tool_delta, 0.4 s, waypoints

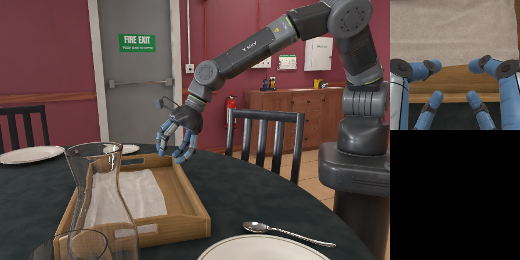R -79 229 768, -49 87 -9, 43 33 84, 56, tips 0 -36 147, 36 0 146, 0 36 146, -36 0 147. Camera 347, 0 21 98, 100 2 0

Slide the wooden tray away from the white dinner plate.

R456486484506500501501t500500500i500500500m500500500r500500500
